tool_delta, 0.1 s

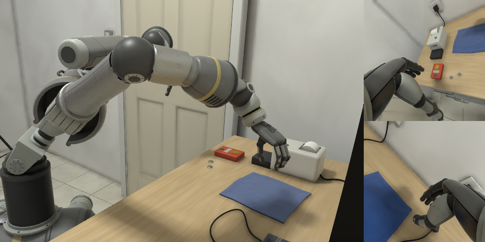R 248 348 752, 0 100 0, 86 0 -51, 31, tips 13 18 104, 18 61 106, 3 61 105, -10 61 102, -23 63 92. L 4 240 1079, 0 100 0, -99 0 -15, 81, tips 13 10 103, 18 -89 104, 3 -90 105, -11 -90 102, -24 -88 86. Camera 500, 1 30 95, 100 -3 0

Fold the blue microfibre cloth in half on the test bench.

R531530526500500509501t500499500i500500500m500499500r500500500l500500500 L500500500500500500500
